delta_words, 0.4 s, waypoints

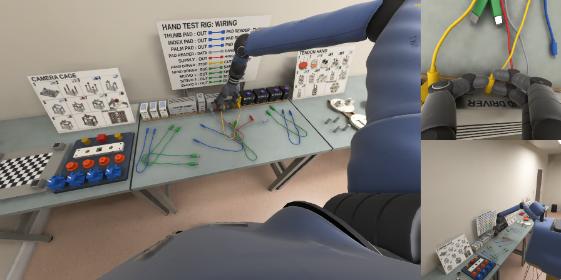R 85 580 700, -20 98 -4, -91 -20 -37, 5, tips 0 -15 158, 15 12 160, -15 13 160. Base. Head -12 52. Camera 615, 0 79 61, 100 0 0

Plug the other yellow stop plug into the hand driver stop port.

R right 0 close 5t500501498i500501498m500500498 B500500500
